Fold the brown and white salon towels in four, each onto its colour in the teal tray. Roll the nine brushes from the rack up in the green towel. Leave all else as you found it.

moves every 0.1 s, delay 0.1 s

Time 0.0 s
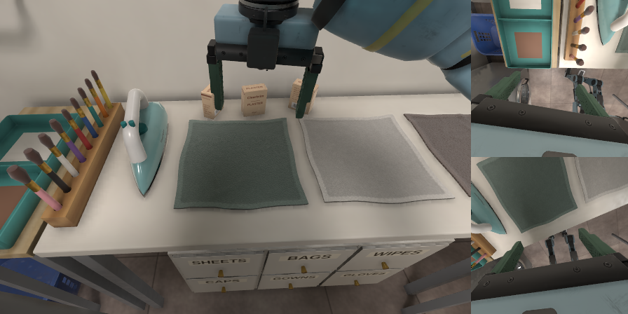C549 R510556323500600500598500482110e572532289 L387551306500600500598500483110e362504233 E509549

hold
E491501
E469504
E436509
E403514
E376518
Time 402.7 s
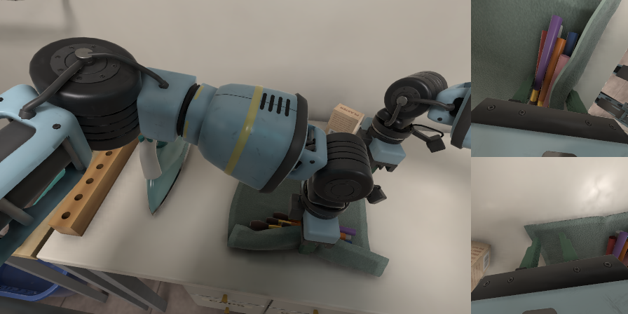C549 R572612332488599495484493402037e615537270 L535616298500600500484500401056e461540308 E509549

R505488480490502510496e511499489
R505487474489503511500
R506488469488503511497
R505490465487502510500
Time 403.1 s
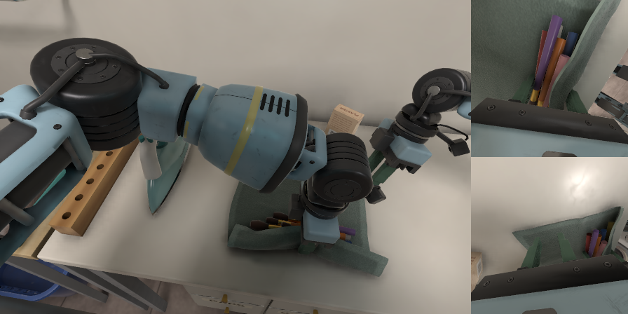C549 R574607324473595483483478404033e621538265 L535617299500600500484500401056e461540308 E509549

R503490466488502510500
R500492469488503511500
R499494472488503510500
R498497476489502507500
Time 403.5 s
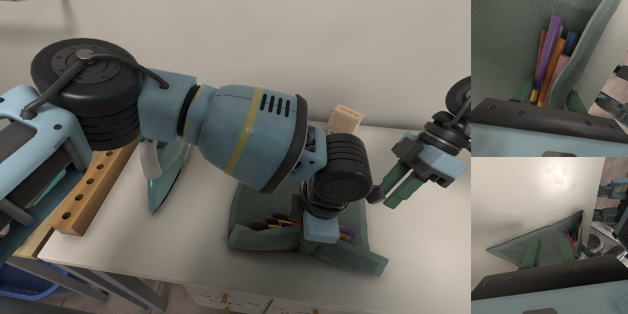C549 R575603309458585468485459410031e628540257 L535617299500600500484500401056e461540308 E509549

R497499479490501504503e503501496
R496500481490500502500
R496501482491500502495
R495503483491500502500
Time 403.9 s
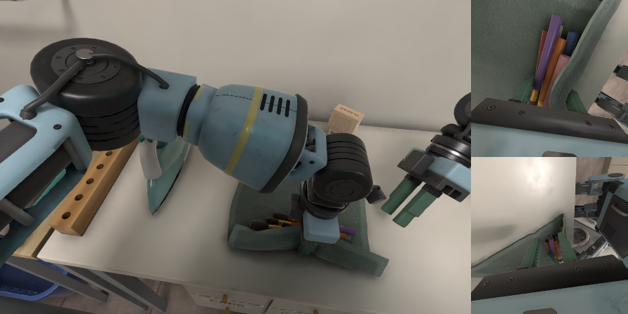C549 R574602300451576457486445418034e629541254 L535617298500600500484500401056e461540308 E509549

R495504484491500502500
R493505485491501502500
R493506487491501502500
R491507489490500502500
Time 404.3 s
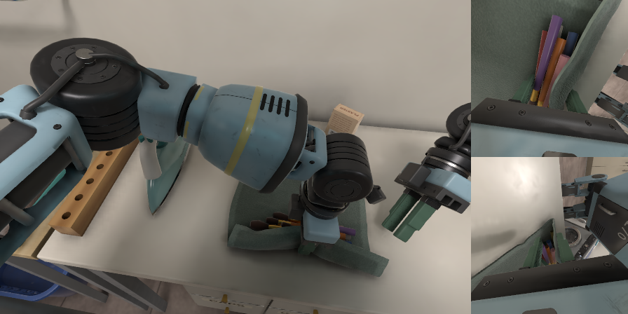C549 R571604293448568448488434426029e630544254 L535616298500600500484500401056e461540308 E509549

R491508491491500502503
R493506494 L500500500
hold
R500500500500500500496
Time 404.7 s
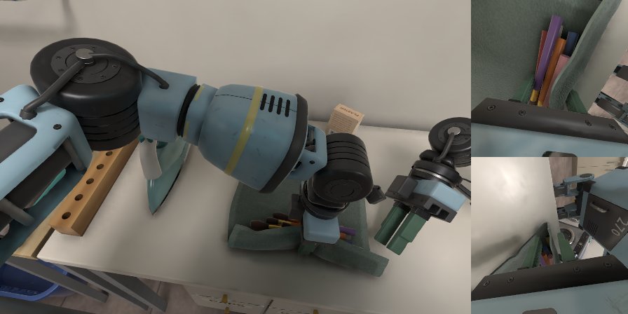C549 R568607288446560441489425434032e628547256 L535616298500600500484500401056e461540308 E509549

hold
hold
hold
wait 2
R497502498
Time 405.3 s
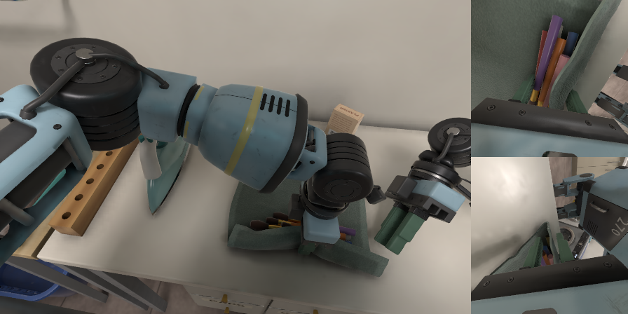C549 R568607289446560440489425434028e628547256 L535616298500600500484500401056e461540308 E509549

R495505495500500500503
R495506493
R495506494500500500496
R494506494
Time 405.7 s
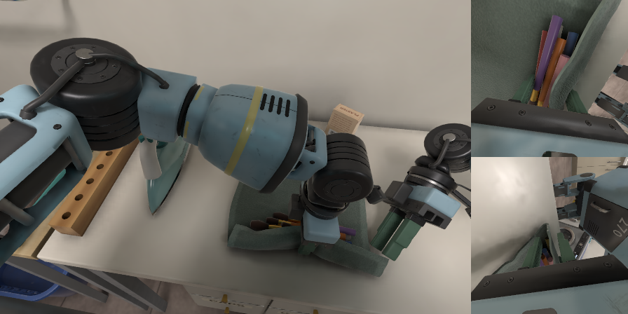C549 R566609286446560440489425434031e629548256 L535616298500600500484500401056e461540308 E509549

R494506494500500500497
R495506494
R495506494e500499500
hold
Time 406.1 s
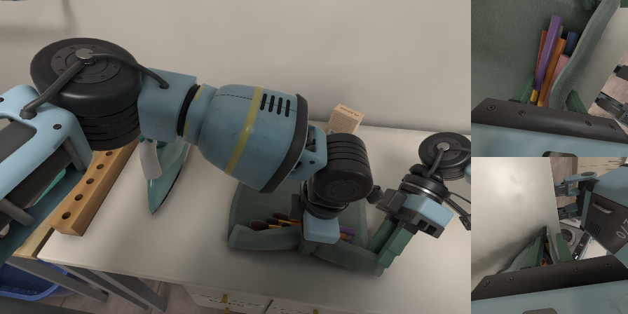C549 R563611284446560440489425434026e629549255 L535616298500600500484500401056e461540308 E509549

R498501499
hold
R500500500500500500492
R501500501
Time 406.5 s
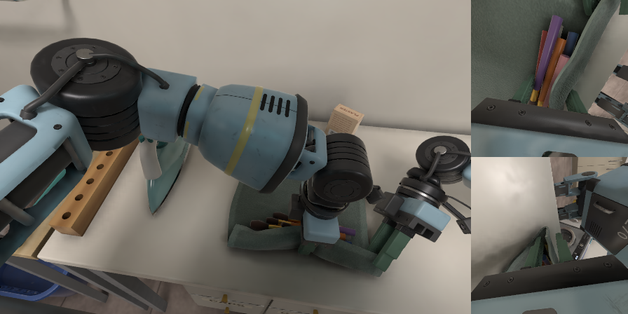C549 R563612283446560440489425434026e629549255 L535617298500600500484500401056e461540308 E509549

hold
hold
R500501500500500500492
hold
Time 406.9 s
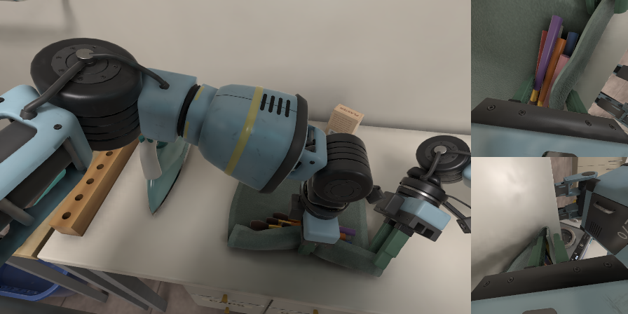C549 R563612283446560440489425434011e629549256 L535617298500600500484500401056e461540308 E509549

R500501501500500500490
hold
hold
hold
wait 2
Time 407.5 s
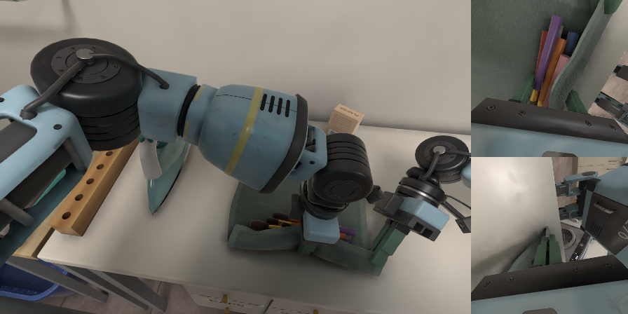C549 R563612284446560441489425434003e628549256 L535617298500600500484500401056e461540308 E509549

L500500501500500500504
L500500502500500500509
L501499502
L501499502500500500505
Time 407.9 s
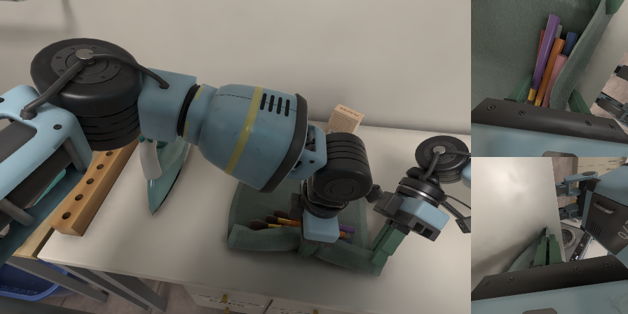C549 R563612284446560441489425434003e628549256 L535617299500600500484500401065e461540308 E509549

L500499501
L500497500
L500492500
L499487500
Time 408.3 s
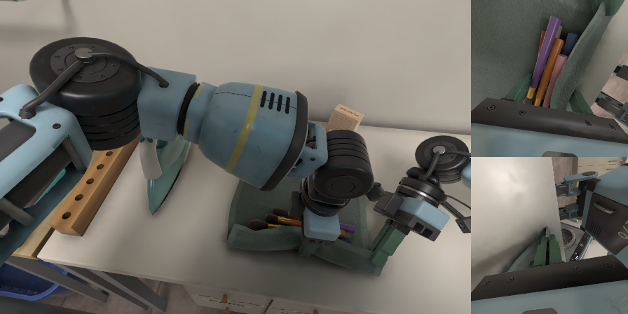C549 R563612284446560441489425434003e628549256 L535615299500600500484500401070e461540308 E509549

L499480500
L499476500500500500505
L499477501
L497482501499500500491
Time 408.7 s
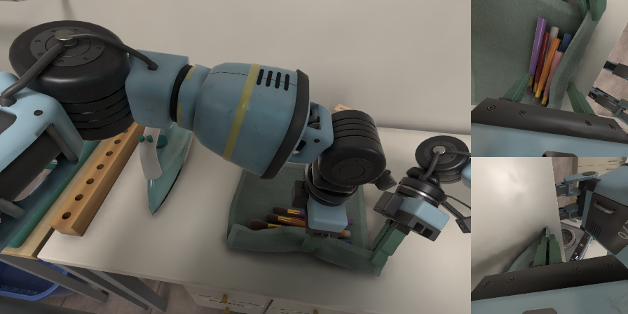C549 R563612284446560441489425434003e628549256 L535607299500600500484500401075e460536308 E509549

L494489502494500501500
L490494505488500502491
L485496510485500502500
L480497515485500503493e485509504
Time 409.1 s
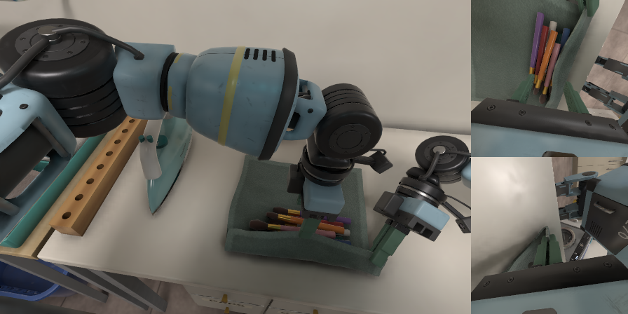C549 R563612284446560441489425434003e628549256 L531602301498599488484488402059e457536309 E509549

L477498516485500503500e485508504
L476498515485500502493
R500500500 L476498512486500502500
L477497509486500502496
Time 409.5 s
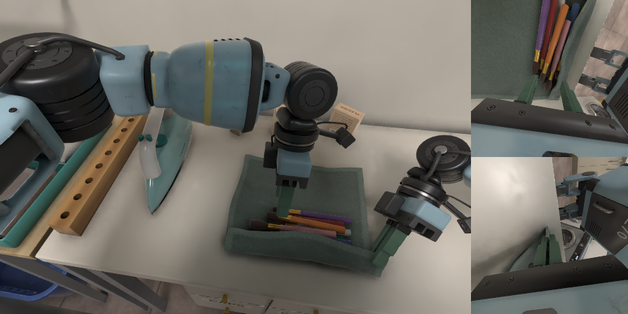C549 R563611283446560440489425434003e629549255 L521600307495594466485466407045e450539311 E509549

L479500505485500503500
L481501502485500503496
L483502500486500503500
L483504499486500502495
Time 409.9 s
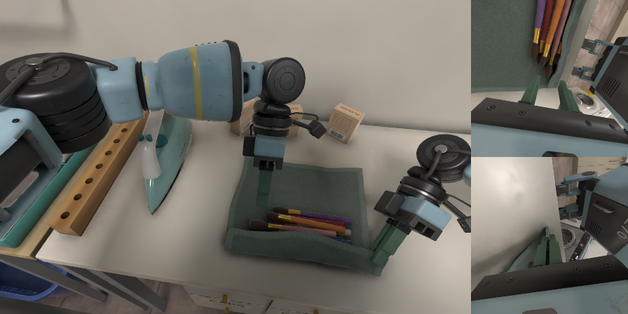C549 R563612284446560441489425434003e629548255 L512600309491584446486446417037e446545312 E509549

L484506499485500502500
L485507500485500503496e502513499
L486507500485500503500e504513498
L488507500487500502500
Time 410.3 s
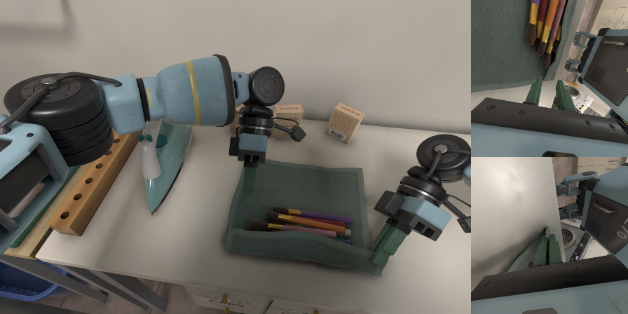C549 R563611283446560440489425434003e629548255 L506602309488570429489428431028e445551312 E509549

L492505500492500501500
hold
hold
hold
hold
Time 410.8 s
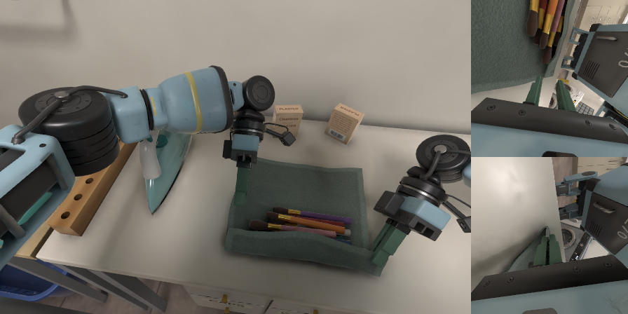C549 R563612284446560441489425434003e629549256 L503604309488562423490422439028e446556311 E509549

hold
hold
L500506496500500500503
L501511491499500500497
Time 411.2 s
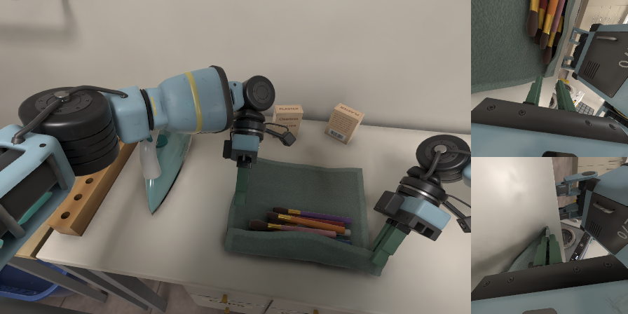C549 R563612284446560441489425434003e629549256 L503604309488562423490422439028e446556311 E509549

L500513490
L500512490499500500500
L500512490
L500511490499500501500
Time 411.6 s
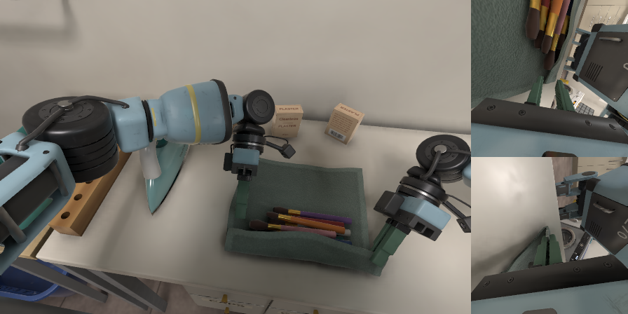C549 R563612284446560441489425434003e629549256 L503610305487561422490421440025e444559311 E509549

L500507491
L499503491500500500503
L498501491
L498501491500500500496e495498501
